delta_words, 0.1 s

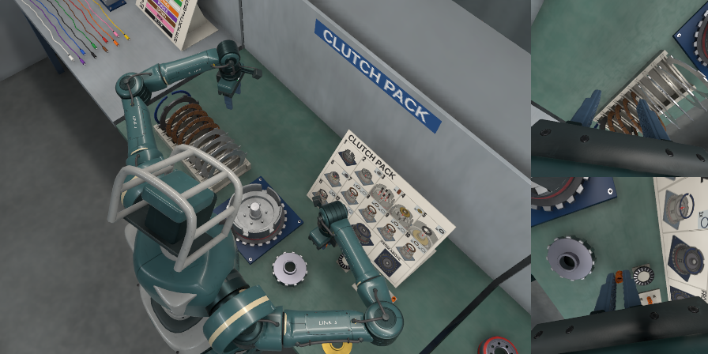R 170 1345 513, 1 100 -1, 81 0 59, 12. L -117 1245 986, 0 100 0, -36 0 -93, 58. Base. Camera 2328, -1 88 48, 100 1 0

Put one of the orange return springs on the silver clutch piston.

R left 44 up 9 away 31 ccw 1 close 4 L right 0 B500500500
